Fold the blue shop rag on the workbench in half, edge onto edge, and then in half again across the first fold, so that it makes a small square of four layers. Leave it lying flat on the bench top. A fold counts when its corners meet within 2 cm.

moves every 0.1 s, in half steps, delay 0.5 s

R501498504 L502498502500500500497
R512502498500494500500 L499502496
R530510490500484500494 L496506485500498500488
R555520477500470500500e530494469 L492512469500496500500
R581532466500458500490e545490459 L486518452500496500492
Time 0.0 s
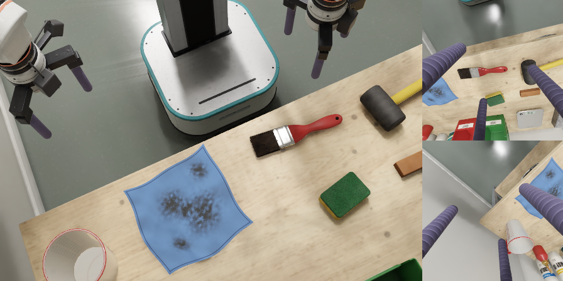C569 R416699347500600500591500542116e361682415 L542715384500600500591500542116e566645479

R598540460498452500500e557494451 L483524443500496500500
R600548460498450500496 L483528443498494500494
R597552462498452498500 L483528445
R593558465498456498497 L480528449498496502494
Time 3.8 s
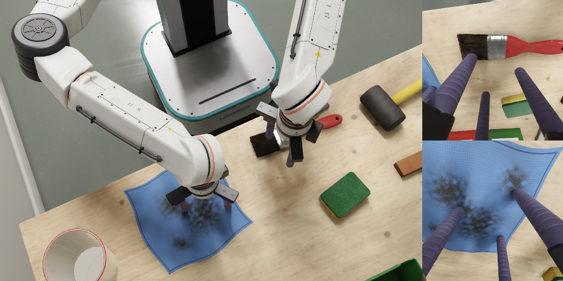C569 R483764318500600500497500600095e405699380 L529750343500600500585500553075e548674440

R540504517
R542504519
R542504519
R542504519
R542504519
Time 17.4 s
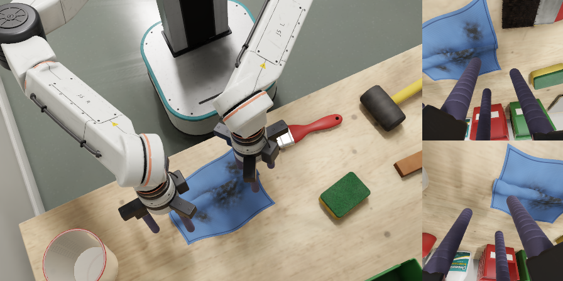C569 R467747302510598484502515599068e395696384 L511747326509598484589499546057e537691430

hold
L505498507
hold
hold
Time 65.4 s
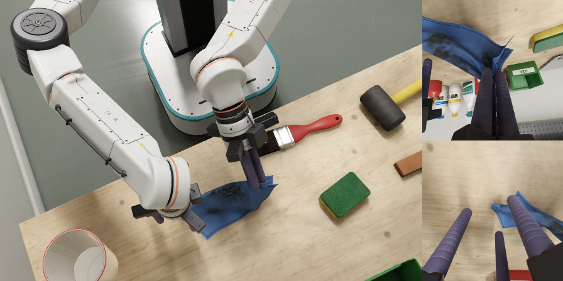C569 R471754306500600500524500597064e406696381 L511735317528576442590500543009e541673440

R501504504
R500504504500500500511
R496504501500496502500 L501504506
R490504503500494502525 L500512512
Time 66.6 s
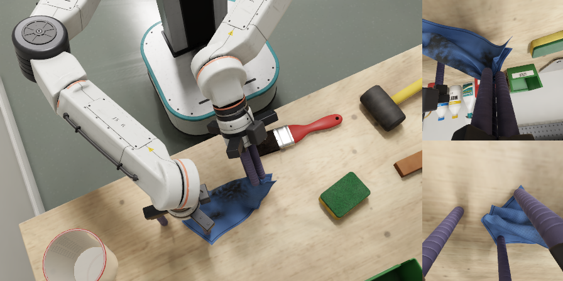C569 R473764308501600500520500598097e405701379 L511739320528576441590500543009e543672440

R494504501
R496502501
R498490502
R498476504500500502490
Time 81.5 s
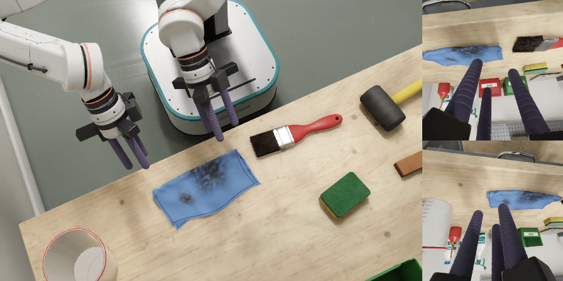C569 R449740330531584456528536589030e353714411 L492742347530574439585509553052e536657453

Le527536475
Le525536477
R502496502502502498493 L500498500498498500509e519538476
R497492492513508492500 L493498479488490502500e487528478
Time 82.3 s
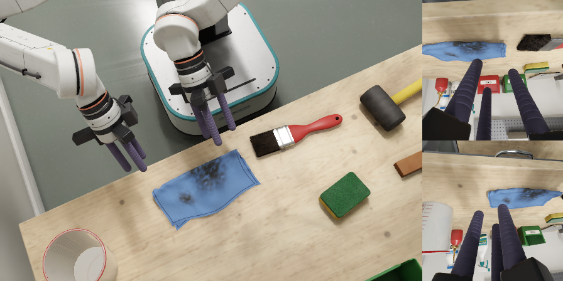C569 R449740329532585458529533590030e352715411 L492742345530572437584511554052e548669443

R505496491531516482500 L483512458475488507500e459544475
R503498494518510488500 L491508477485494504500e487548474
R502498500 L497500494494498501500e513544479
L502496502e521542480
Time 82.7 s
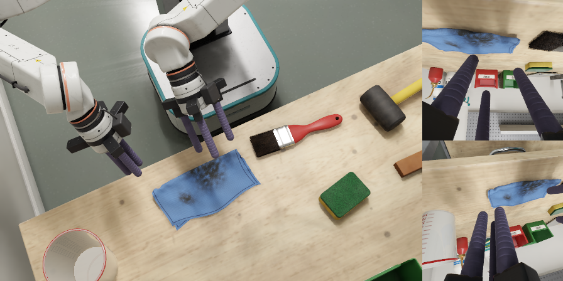C569 R448739325539586468541515590016e354714409 L489743337535563431577522560069e541674439

Le521544480
Le518544482
Le516544484
Le514544486
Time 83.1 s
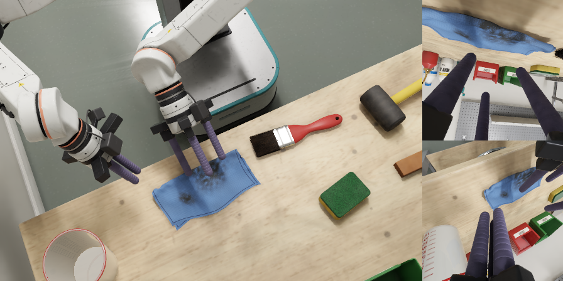C569 R448739322547586481551491585009e357712406 L485746328540553426570535562078e533682434

Le514548486
Le510552485
Le508552487
Le503548488
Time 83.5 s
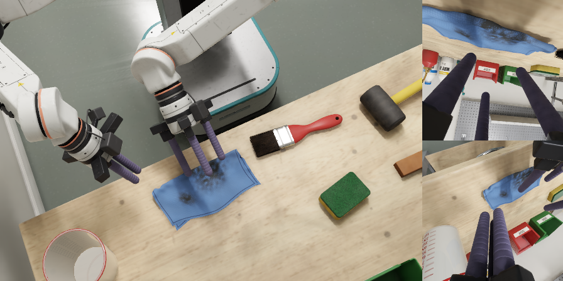C569 R448738322547586481551491585009e357712406 L485746328540553425570535562078e539690431

Le503548490
Le503550492
Le501548494
R502498500506504497497 L499500494494498501507e489546493
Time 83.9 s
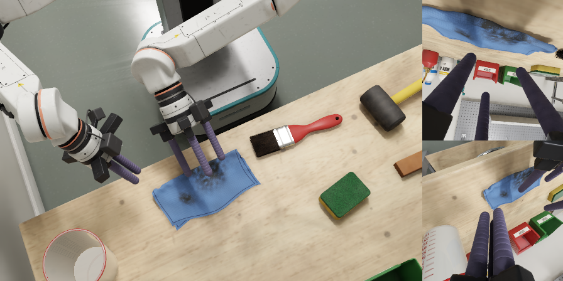C569 R448738322547586481551491585009e357712406 L485746328540553425570535562078e542700428

R504498497517510490500 L491506477486494502500e472536495
R505500493524512487500 L486512470483492504509e458520495
R501500494520510488500 L489510476486492502500
R502498500511506493491 L494504487490496503500
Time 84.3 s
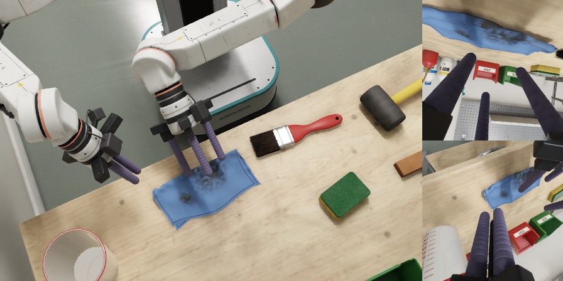C569 R448738322547586481551491585009e357713406 L485746328540553425570535562078e544710426

R503496504
hold
hold
hold
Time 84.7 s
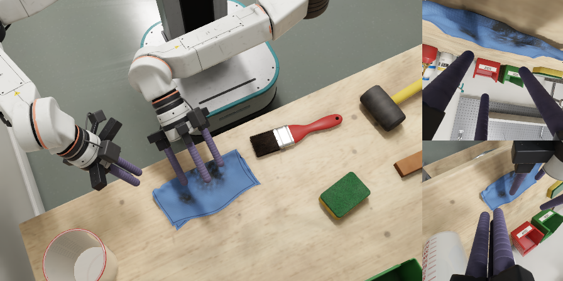C569 R448739321551585488555478580009e359712404 L483748323542548423567541562087e540717425

hold
hold
R500498504
hold
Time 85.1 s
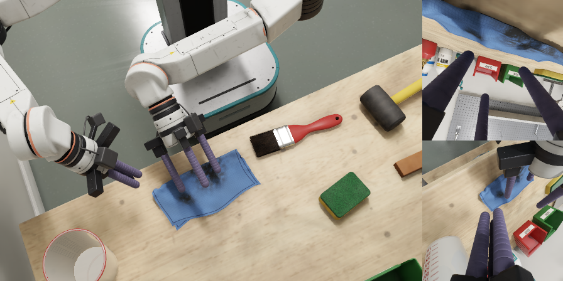C569 R449739321554584491557473578009e359712404 L482749321543545422565545561087e538718425

hold
hold
L502512502
L502526500
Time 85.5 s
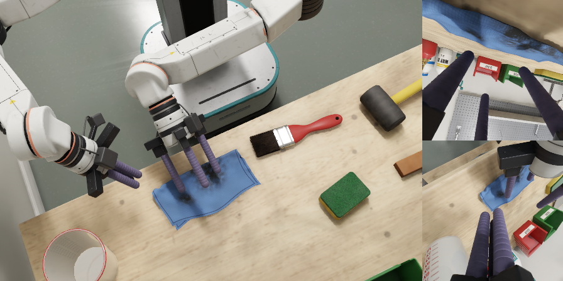C569 R448739321554584490557473578009e359712404 L482749321543545422565545561087e538718425

L500532500
L500528502
L501520504
L502510502
L502502502
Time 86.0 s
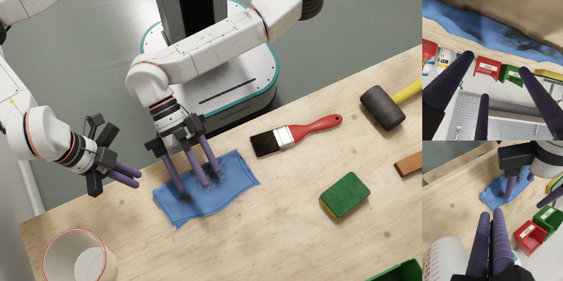C569 R448739321554584490557473578009e359712404 L482750321543545422565545561087e538718425

Le496512500
hold
hold
L501504508500500500493
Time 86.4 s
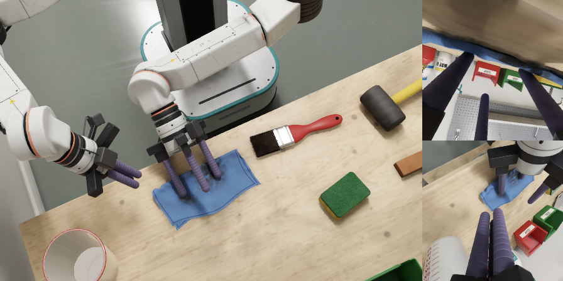C569 R448739321554584490557473578009e359712404 L482757321543545422565545561087e537720424

L500506512500500500490
L500508516502500500490
L502506518502500500490
L500506520500500502490
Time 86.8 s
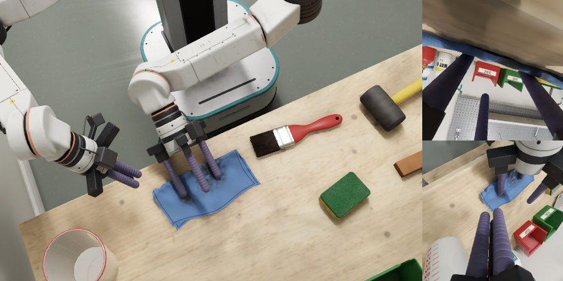C569 R448739321554584490557473578009e359713404 L482757321543545422565545561086e537722424

L499506522500500500490
L499506522502500500490
L499504522502500500490
L501504522
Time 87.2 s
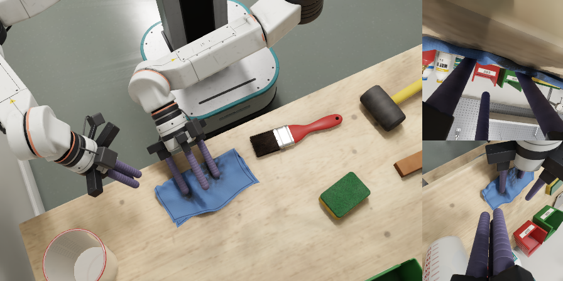C569 R448739321554584490557473578009e359713404 L482757322543545422565544561075e538722424

L501502520500498500492e502514498
L500504520e500514498
L500502518500500500493
L500504516
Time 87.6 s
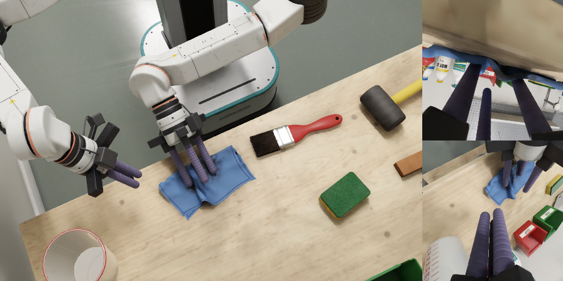C569 R448739321554584490557473578009e359713404 L482758326543545421566545561055e540722425

L500502514
L501502510
hold
hold
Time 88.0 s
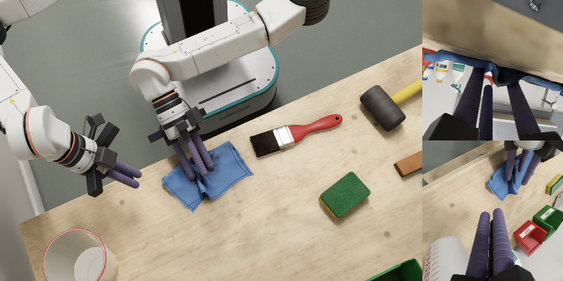C569 R448739321554584490557473578009e359712404 L482759330543545422565545561039e542723425

L500492504
L499482508500500500510
L494472515499502496500
L491468523499504490520
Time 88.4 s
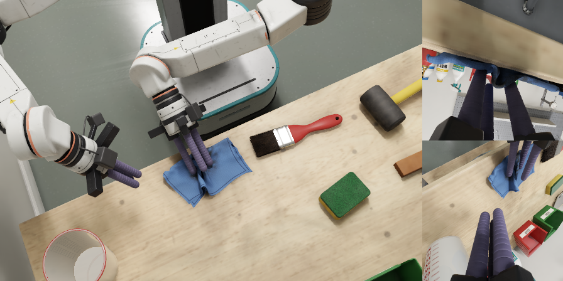C569 R448739321554584490557473578009e359712404 L482760333543544421566545561032e543723425

L488464531501506478500e490486501
L488464535502510468516e488484500
L488466533503514458500e488478500
L490470531506516452514e486474500
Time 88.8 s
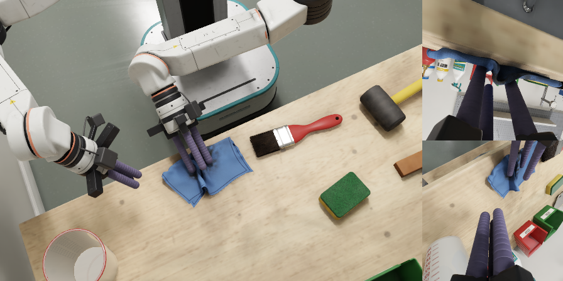C569 R448739320554584491557473578009e359712404 L481758333543544421566544561041e543722425

L490474529508514451500e486474502
L493478523510512451513e482478502
L494480517510510451500e480480501
L492482513508510451510e478482501
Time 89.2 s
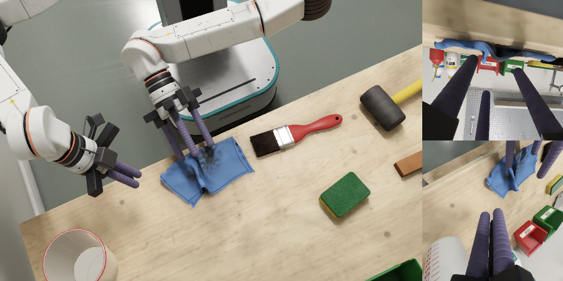C569 R448739321554584490557473578009e359713404 L478750340545537418577530556070e542719425

L491488511508510449500e477480503
L489490509510508449507e473484503
L487494504512506451500e471488502
L486500502512506453503e468490502
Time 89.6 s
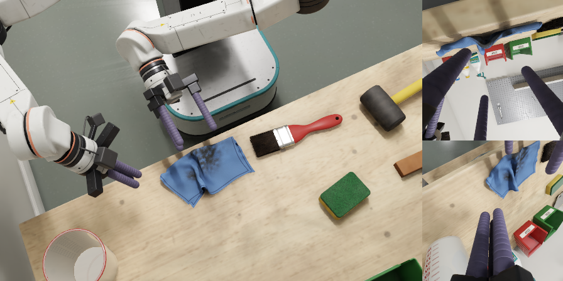C569 R448739321554584490557473578009e359713404 L476745345547525415588494547096e540713425

L488502500509504463500e472498501
L490502499505502476500
L496500501501502488500
hold
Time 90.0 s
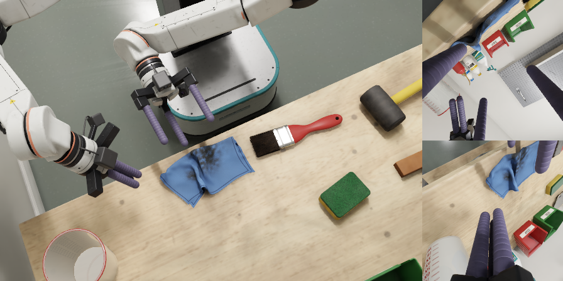C569 R448739321554584490557473578009e359713404 L474743346548512413581457539113e535708426

hold
hold
hold
hold
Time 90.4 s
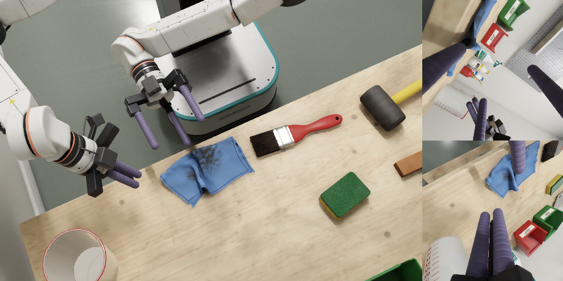C569 R448739321554584490557473578009e359712404 L471744346548505413569436534116e530707426

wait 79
R509504509500492498500 L505498505497500506500
R520510517500480496500 L511498507492498513500
R533520524501468494500e516510482 L519498510487498523500
R545528530501458492500 L525498513484498530500
R551538531501454490500 L526498515482498534500
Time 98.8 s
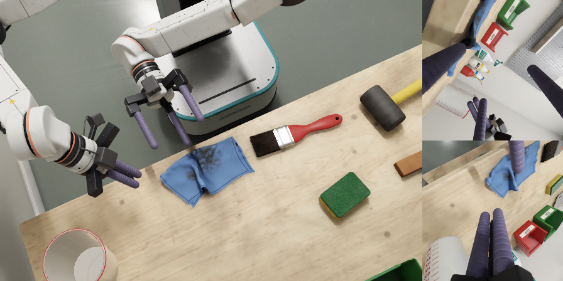C569 R448739321554584490557473578008e359712404 L471744346548505412569436534116e530706426

R551542529501456490500 L526498515480498532500e527516497
R546550522501466490500 L521500513483498526500e523522497
R537552513501476492500 L517502512485498520500
R523548509501486494500 L509500509491498511500
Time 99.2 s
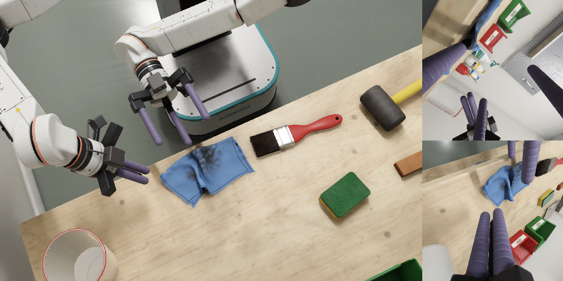C569 R453743324557582501541471587008e361713402 L474744347548505412576448539116e532707426

R509538505 L503498504
R503524504
R503512504 L501498504500500500500
R505502507
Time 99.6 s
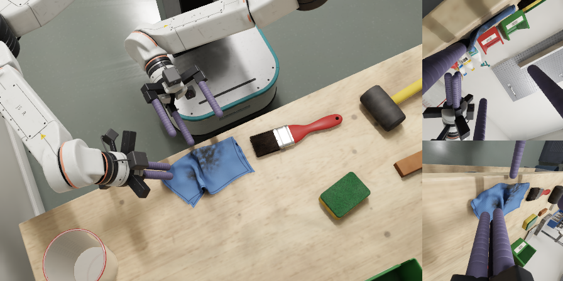C569 R464753329560578520511468594008e367715396 L479744349548504412585472545116e539710425

R509502509
R511502509
R511502511
R510502513
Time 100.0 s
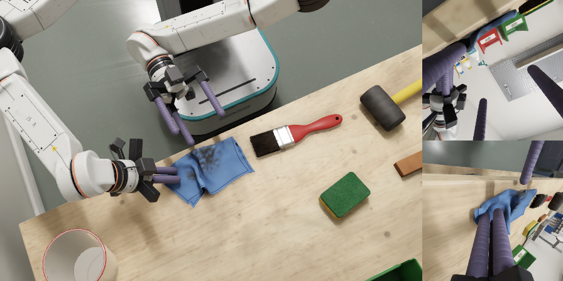C569 R466761330561576522507467594008e369717394 L479745350548503412585476546116e540711425

R511502511
hold
hold
hold
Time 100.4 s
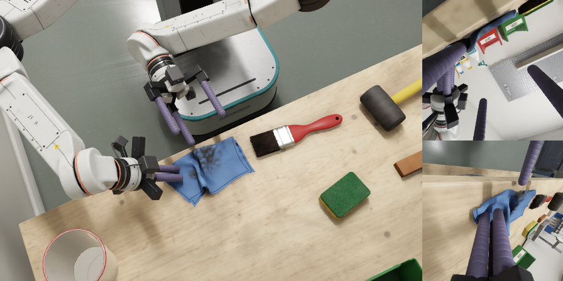C569 R467761331561576522507468594008e368717394 L480745350548503412585476546116e540711425

hold
hold
hold
hold
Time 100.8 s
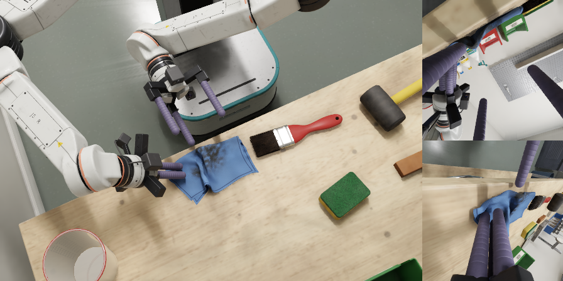C569 R469761332561576522507468594008e368717394 L479745350548503412585476546116e540711425

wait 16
L502498502502506496500
L504498502505514491500
R503502504 L506498501506520485500
L504498500506522483500
L504498500506520485500
L504498500505516489500
L505498495503510494500
L505498489
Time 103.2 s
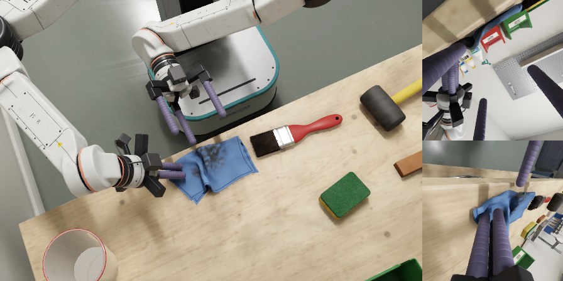C569 R469761332561576522507468594008e368717394 L480745350542503409587470539116e542708426

L506500483
L506500481e500502500
L509498479e502502500
L511498479e502500500
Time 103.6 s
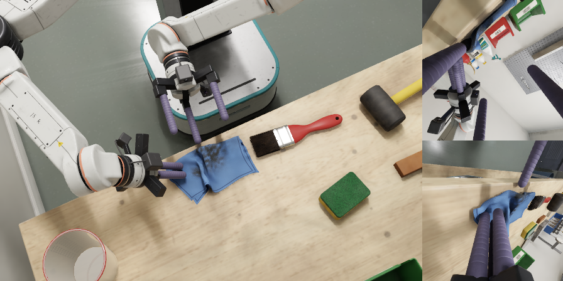C569 R469761332561576522507468594008e368717394 L481745349529503404588460526116e548700428

L508498481e500500500
L506498481e498500500
L506498481e498500500
L509496479e500500500
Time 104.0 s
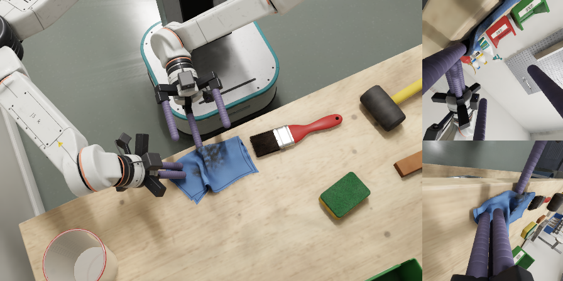C569 R469761332561576522507468594008e368717394 L482745345529503404588460525116e548699429

L509498479
L508498481
L506498485
L505500491
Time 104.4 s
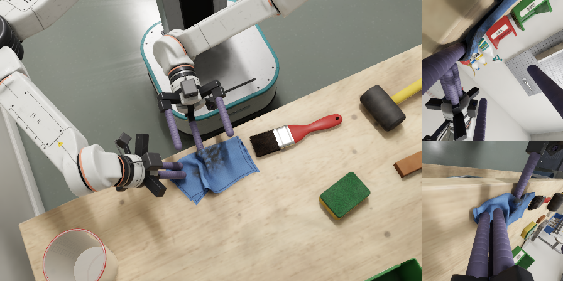C569 R469761332561576522507468594008e368717394 L483745340529503404588460525116e549699429

L502498496
hold
hold
hold
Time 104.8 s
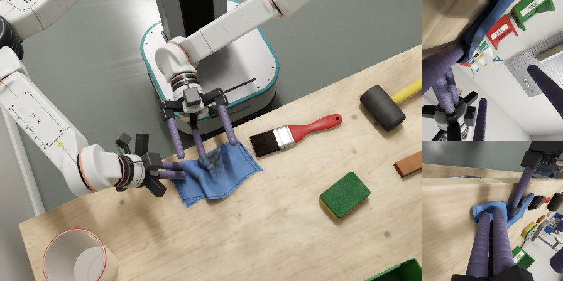C569 R469761332561576522507468594008e368717394 L485745335529503404588460525116e548699429

L499498512
L495498522
L494498530
L492498533
L492498535e500508498
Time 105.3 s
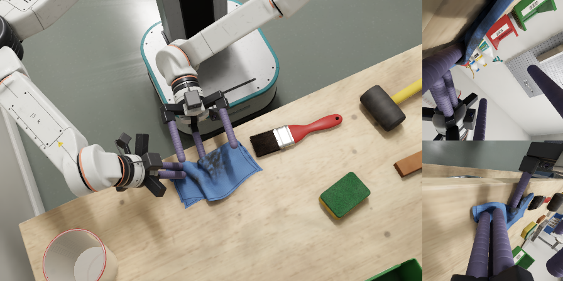C569 R469761332561576522507468594008e368717394 L485745333529503404588460525116e548699429

L492498535e500508498
L492498535e498508498
L490498535e496506498
L490498533e496506498
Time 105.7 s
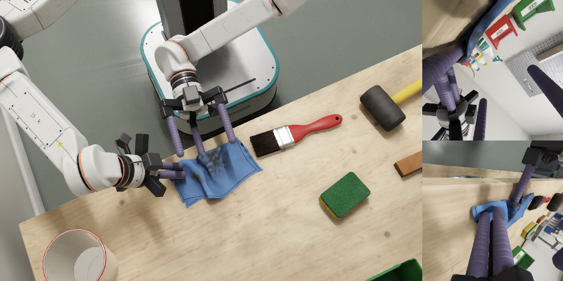C569 R469761332561576522507468594008e368717394 L484745337529504404588460525116e548698429

R502500502 L493496527502500500500e498506498
R502490502 L500486516512496500500e506492503
R502478502498500502500 L512472503522494501500
R502468498495504507500 L525468491526494501500
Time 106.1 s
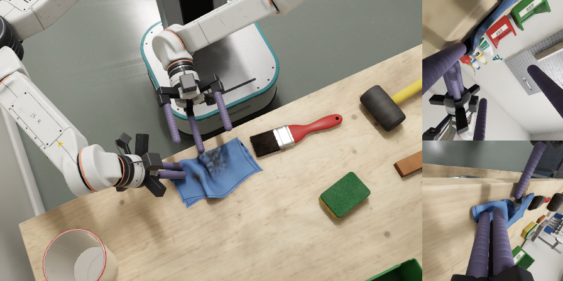C569 R469761332561576522507468594008e368717394 L482745343528503404588460525116e549699429

R507468495494508515500 L540472483528494501500
R509474493496510520500 L549480476528494501500
R509482491496510518500 L552488472524496501500e537498511
R511490489496506514500 L550496468520496502500e533508506
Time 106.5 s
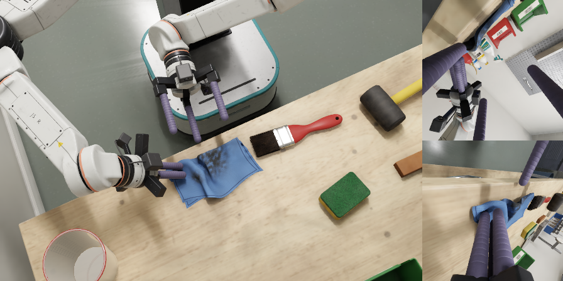C569 R469761332561576522507467594008e368717394 L481744350529508405588458524116e550699429

R512494487497504510500 L549502466518494504500e526512503
R514498488 L547506464515494506500e520514500
R513502490 L545510465511494505500e516516500
R513502494 L533508474508496503500e510514499
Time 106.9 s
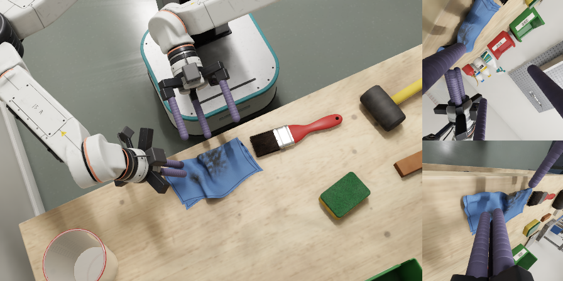C569 R470755331554582517514472595008e371713393 L488738346534527410587454519116e556693432

R509500495 L522504485506498503500e506512499
L513500496
hold
hold
